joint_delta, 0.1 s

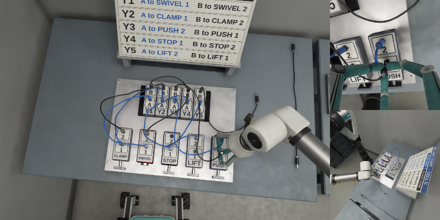R joints 69 68 -89 104 -91 71 -9, 416 -256 76, -7 19 -98, -73 -68 -8, 6, tips 0 -8 198, 7 4 198, -10 5 199. Torso joints 446. Base. Camera 310 -67 1083, 24 1 -97, 2 -100 -1

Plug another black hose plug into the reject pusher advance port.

R498499499497500498497499t500512496i484491493m519489492 B500500500
